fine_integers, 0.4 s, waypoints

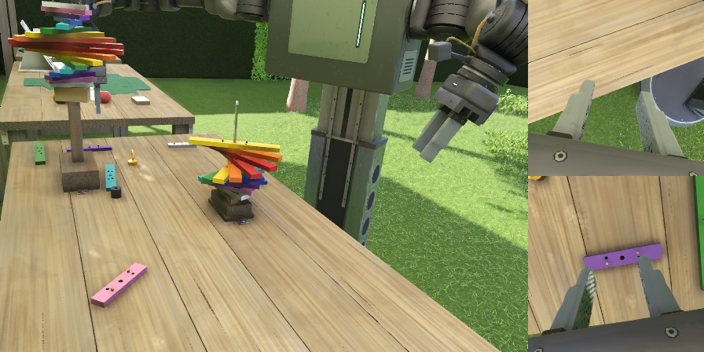R 369 -614 127, 8 16 -98, 88 -48 -1, 42. L 403 323 245, 20 -37 -91, -89 -46 0, 42. Base. Camera 1107 449 427, -80 -49 -36, -55 83 9
36936,-61411,12727,-26057,-15522,-2339,4203,40301,32315,24520,24473,-14943,5433,4239,0,0,0

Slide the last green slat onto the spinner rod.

47317,-70507,5331,-27128,-15817,-46,4204,40356,32338,24484,24470,-14941,5421,4239,-3,0,1
